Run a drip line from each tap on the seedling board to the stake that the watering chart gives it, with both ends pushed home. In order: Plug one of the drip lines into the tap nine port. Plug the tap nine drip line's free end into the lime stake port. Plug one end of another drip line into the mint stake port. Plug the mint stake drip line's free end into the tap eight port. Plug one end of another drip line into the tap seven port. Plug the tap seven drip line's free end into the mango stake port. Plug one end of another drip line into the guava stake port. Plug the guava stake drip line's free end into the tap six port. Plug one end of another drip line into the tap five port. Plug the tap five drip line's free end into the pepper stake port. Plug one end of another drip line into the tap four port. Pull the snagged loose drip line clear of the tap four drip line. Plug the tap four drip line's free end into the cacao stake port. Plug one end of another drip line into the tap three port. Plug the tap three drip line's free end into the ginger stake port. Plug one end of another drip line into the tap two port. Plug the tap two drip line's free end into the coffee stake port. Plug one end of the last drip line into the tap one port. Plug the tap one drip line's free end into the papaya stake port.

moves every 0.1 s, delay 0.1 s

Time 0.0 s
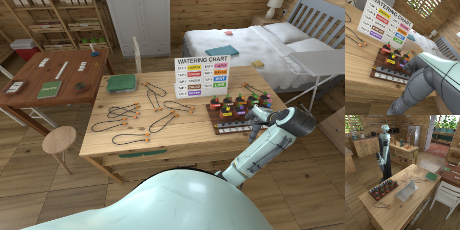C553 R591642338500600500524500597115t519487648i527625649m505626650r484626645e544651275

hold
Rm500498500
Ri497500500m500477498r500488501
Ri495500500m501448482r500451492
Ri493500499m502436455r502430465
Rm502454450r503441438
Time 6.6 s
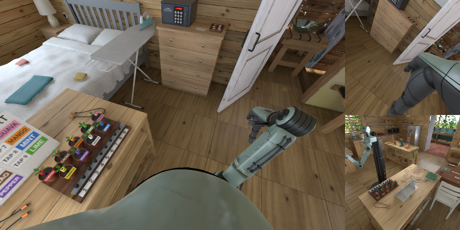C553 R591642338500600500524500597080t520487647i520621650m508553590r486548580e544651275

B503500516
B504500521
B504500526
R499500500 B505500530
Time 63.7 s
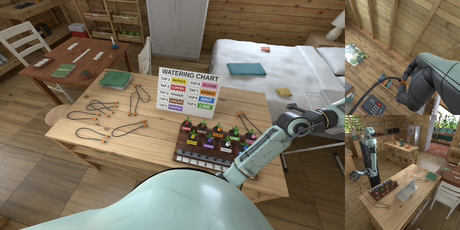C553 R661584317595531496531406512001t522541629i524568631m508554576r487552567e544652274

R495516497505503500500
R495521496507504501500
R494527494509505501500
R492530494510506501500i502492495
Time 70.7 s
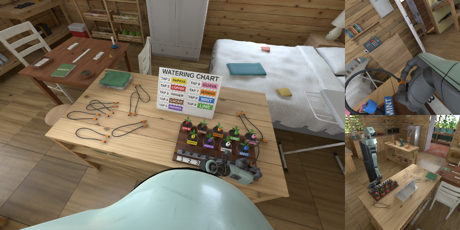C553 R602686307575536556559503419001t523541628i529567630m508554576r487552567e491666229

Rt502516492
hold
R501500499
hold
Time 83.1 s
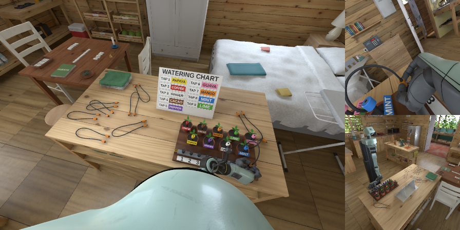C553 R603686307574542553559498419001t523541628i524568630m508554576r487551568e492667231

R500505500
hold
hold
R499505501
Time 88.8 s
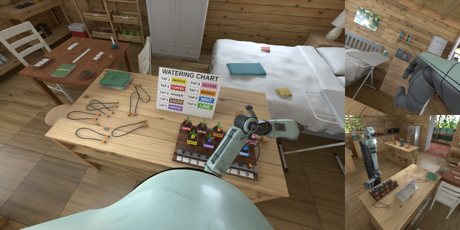C553 R632645332558580511580444480013t523533629i523580630m508552589r487548580e525660272

R508513509487495504500
R506513510487495504500
R506513510487495504500
R506515510486495504500
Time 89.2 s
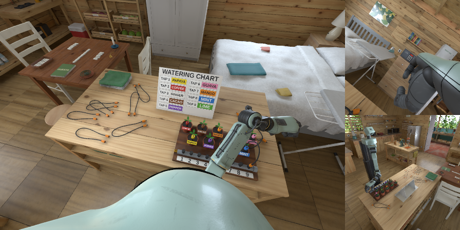C553 R636650336553585498585447497013t523533629i523580630m508552589r487548580e529657276

R506515509487495505500
R506515509487495505500
R507514509487495505500
R507515510487495505500
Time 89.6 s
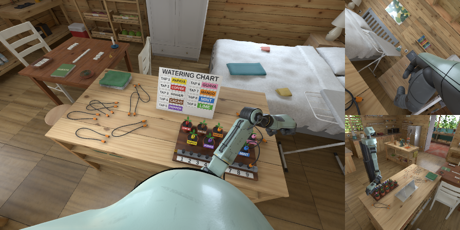C553 R638657340547587483588455514013t523533629i523580630m508552589r487548580e532654281

R507514510487494505500
R507513509487494505500
R507513508488495505500
R506514509488495506500
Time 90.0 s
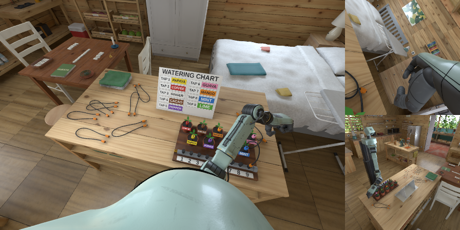C553 R641664343542585468589467530013t523533629i523580630m508552589r487548580e537650286

R506515509488494506500
R506515508488494506500
R506519507488494506500
R505524507488495506500
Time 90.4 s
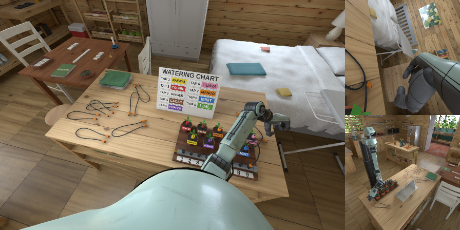C553 R644670347538581455589482542013t523533629i523580630m508552589r487548580e541645291

R504528505491496505500
R502529503495497503500
R501524501498498502500
R500517500499499501500
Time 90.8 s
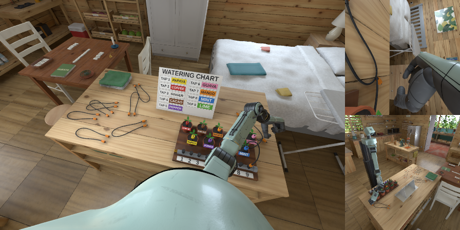C553 R646682348535577446587495549013t523533629i523580630m508552589r487548580e545640295

R500508500
R500503500
hold
R500500500
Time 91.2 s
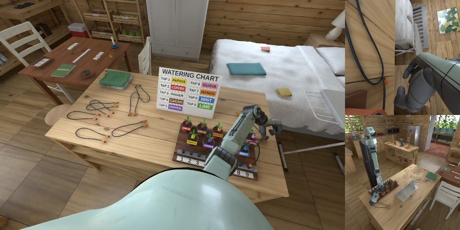C553 R646687349534576445587497550013t523533629i523580630m508552589r487548580e545640296

hold
R501501500
R502503499500499500500
R503505497
R503507496500499500500
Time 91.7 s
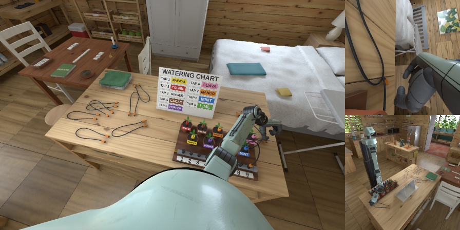C553 R647688348535576446586497551013t523533629i523580630m508552589r487548580e545640296

R504508495500498500500
R504510495
R504510495501498500500
R504511496
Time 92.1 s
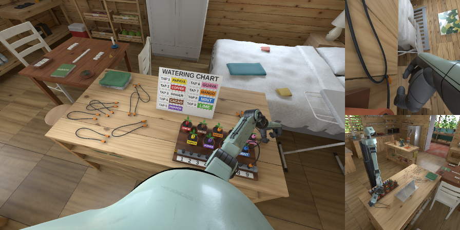C553 R649692346536577446585497552013t523533629i523580630m508552589r487548580e546641294

R503512497500499499500
R501513499500499499500
R498512503500499500500
R495509506
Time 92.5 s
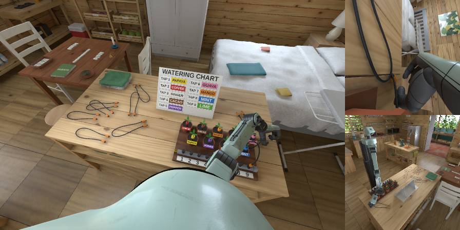C553 R649697345537576447584496554013t523533629i523580630m508552589r487548580e546641293

R494505508
R495502508
R496500506
R497500504
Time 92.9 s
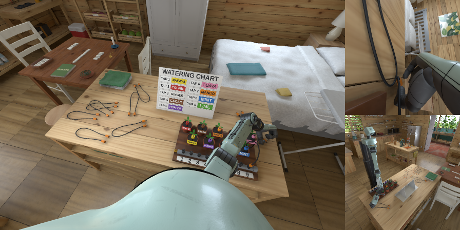C553 R647699349537576448584496554013t523533629i523580630m508552589r487548580e546640295

hold
hold
hold
R499502500
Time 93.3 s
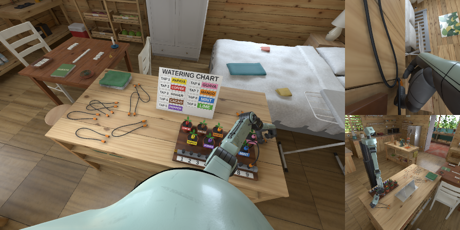C553 R647699350537577448584496554013t523533629i523580630m508552589r487548580e546640296

R499504499
R499504499
R499503499
R499502500
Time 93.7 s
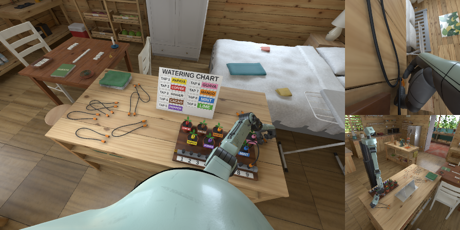C553 R647701349537577448584496554013t523533629i523580630m508552589r487548580e545640296

R500500500
R500499500
hold
hold
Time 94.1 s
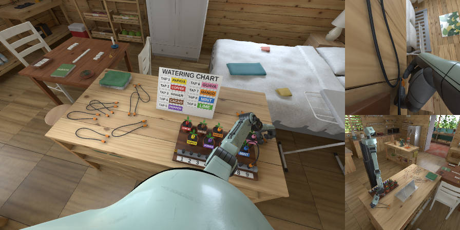C553 R646701349537577448584497554013t523533629i523580630m508552589r487548580e546640296

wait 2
R499500500t500502500i500498501
Rt500505500i501496501
Ri501495500
Ri501494500
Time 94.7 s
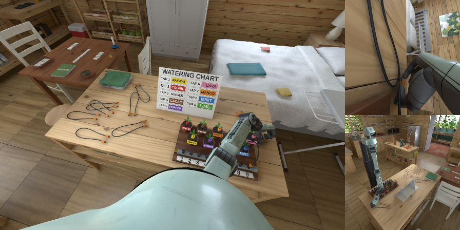C553 R646701349537577448584497554011t523535629i523578631m508552589r487548580e545640296

Ri500495500
Ri500495500
Rt500502500i501495500
Rt500503500i501495500
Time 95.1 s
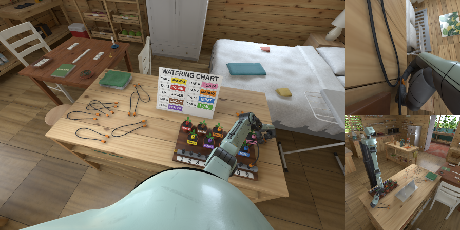C553 R646700349537577448584497554004t522538629i524571631m508552589r487548580e545640296

Rt500501500i500500499
R500501500t500503498i500497498r500500499
Rt501505497i501494497m500500497r500500497
Rm500500496r500500496
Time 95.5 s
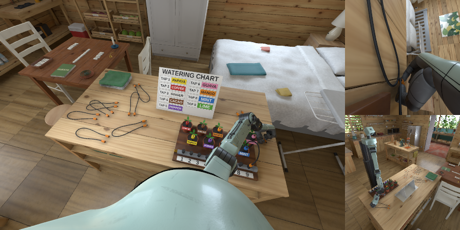C553 R646701349537577448584497554002t522540629i524569630m508552589r487548580e545640296

R500501500500500500500r500500496
Rm500500496r500500496
Rt501505498m500500496r500500497
Rm500500496r500501497
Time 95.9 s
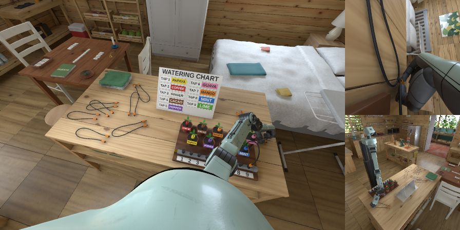C553 R646701350537577448584497554001t522540628i525568631m508552585r487548575e546640296

Rm500500496r500501497
R499502499
Rm500500496r500501497
hold
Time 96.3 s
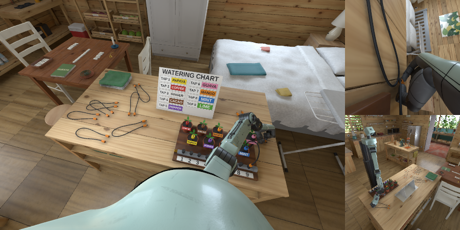C553 R646701350537577448584496554001t522540628i525568631m508552579r487549571e545640296

R500501500
Rm500502499r500501498
hold
hold
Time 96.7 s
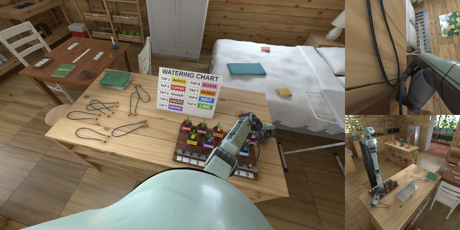C553 R646701350537577448584497554002t522540628i525568631m508554576r487551568e546640296

hold
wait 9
R499499500t501506498i501494497r500501501
R499497500t502510496i502490495m500499501r500500502
R500494500t502514494i502487493r500500501
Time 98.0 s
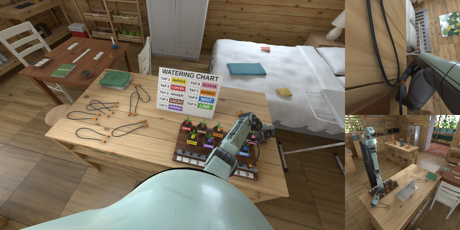C553 R646700349537577448584497554002t522540629i525568630m508554576r487551568e545640296

R500491500
R500489500t502515493i503487493m500500499
R500489500m500501499r500501499
R500493500
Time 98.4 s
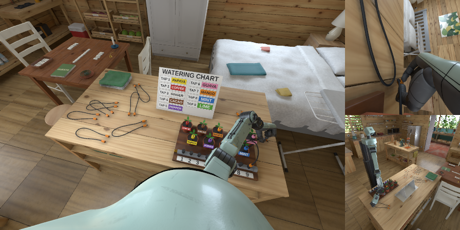C553 R646696350537577448584497554001t522541629i526567631m508553576r487551568e545641295

R500497500
hold
hold
R500504500
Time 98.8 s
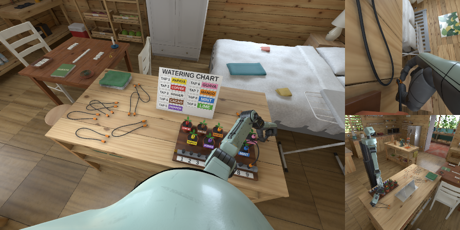C553 R646695349537577448584497554000t522541629i529567631m508554576r487552568e545641295

R500507501t501511495i498489494
R500508501t501509496i498490495
R500507500i498491496
R500507499t501508496i500492496
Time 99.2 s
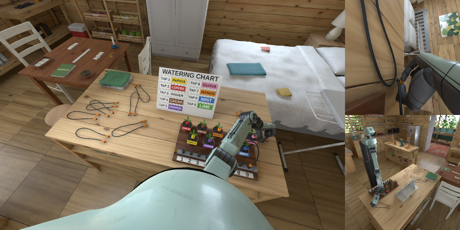C553 R646698350537577448584497554001t522541630i526567631m508554576r487552568e545640295

R500505500
Rt501508496i501493496
R500502500
hold
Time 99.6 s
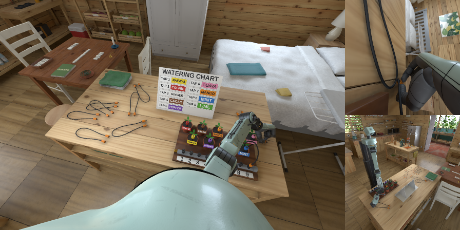C553 R646699350537577448584497554001t521540630i525567631m508554576r487552568e545640296

Rt501507497i501493497
hold
Ri501494497
hold
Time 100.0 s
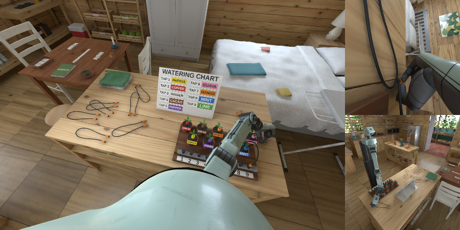C553 R646700350537577448584496554000t521541630i525566631m508554576r487552568e545640296

hold
hold
hold
hold
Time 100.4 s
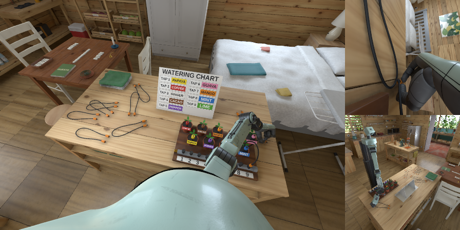C553 R646700350537577448584497554000t521541630i525566631m508554576r487552568e545640296

hold
hold
hold
hold
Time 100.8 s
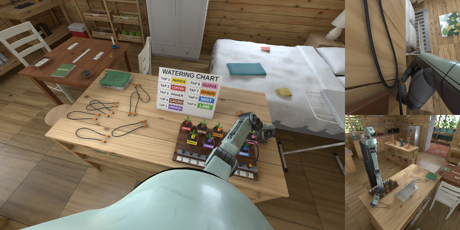C553 R646700350537577448584497554000t521542629i525566631m508554576r487552568e545640296

Rt501505498i501496498r500499500
Rt501500499i500502499m500499505r500498504
Rt501494499i499510499m499498510r500497509
Rt500491501i498513500m499500509r500500509
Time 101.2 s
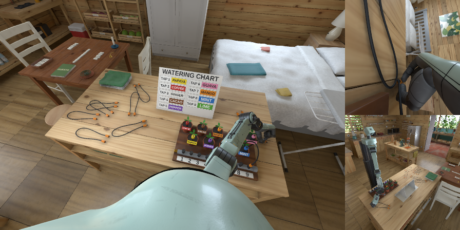C553 R646700350537577448584497554000t522541629i525567630m508553579r487550570e545640296

Rt500491500i498511500r500499507
Rt500496500i499505500m500500503r500499504
Rm500500502
Rm500500502
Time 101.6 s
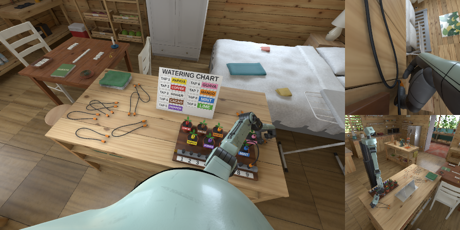C553 R646700350537577448584497554014t522533629i523579630m508553587r487549579e545640296

Rm500500502
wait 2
R500500499500498500500
R501501498500496500500
R501502497
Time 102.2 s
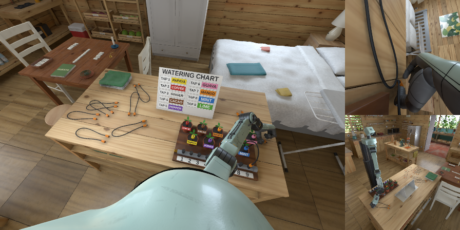C553 R646700349537577448583497555014t522533629i523580630m508553589r487548579e545640295

R500502499
hold
R500502500
R500502500
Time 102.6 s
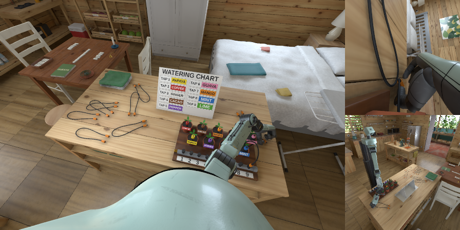C553 R647701349538577449582497557014t522533629i523580630m508553589r487548579e545641294

hold
hold
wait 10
R500500499
R500499499
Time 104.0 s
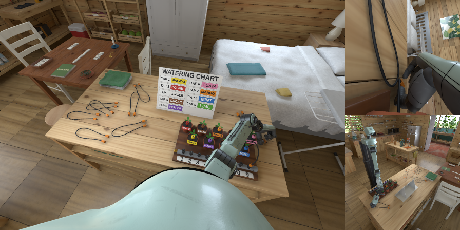C553 R647701349538577449582498557014t522533629i523580630m508553589r487548579e545641294

R500498500503500500500
R500498500506500502500
R501499499506501503500
R501500499505501503500
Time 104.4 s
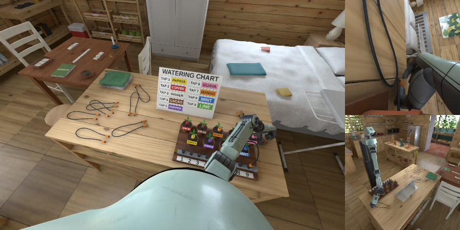C553 R647700349536581453582496557014t522533629i523580630m508553589r487548579e545642292

R500501500504500502500
R500502500
hold
hold
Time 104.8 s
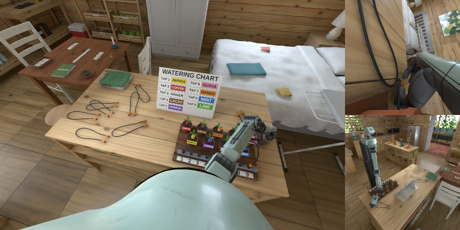C553 R647701349534584457583495556014t522533629i523580630m508553589r487548579e545643291

hold
R500501500
hold
R500501500
R500501500
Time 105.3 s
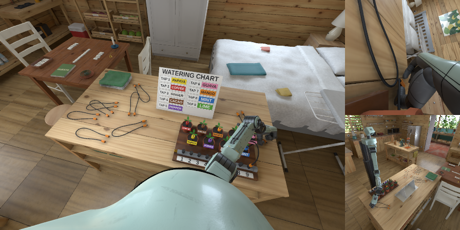C553 R647701349534584457583495556014t522533629i523580630m508553589r487548579e545643291

R500501500
R500502500
hold
Rt501501500
R500501500
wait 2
Rt501503500i501497500
Rt501504500i501495500
hold
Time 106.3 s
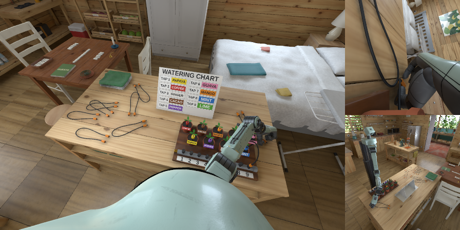C553 R647702349534584457583496556011t522535628i524578630m508553589r487548579e545643291

Ri500495500
Rt500502500i500495500
Ri500495500
Rt500502500i500495500
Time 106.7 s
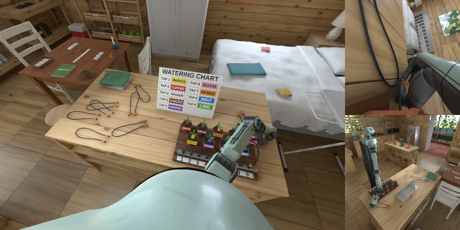C553 R647702349534584457583495556005t522538628i524572630m508553589r487548579e545643291

Rt500503500i500495500
Rt500500501i500498500
Rt500501500i500498499
Rt501504498i501495498m500500496r500500497
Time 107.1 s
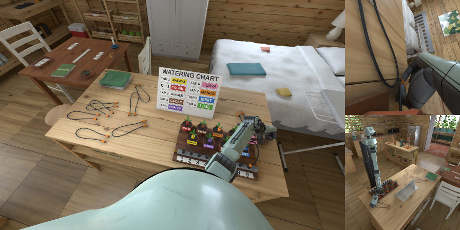C553 R647702349534584457583495556003t522539629i524570631m508553589r487548579e545643291

Rt501505498r500500496
Ri501495498m500500496
Rm500500496r500500497
Ri501495498m500500496r500500497
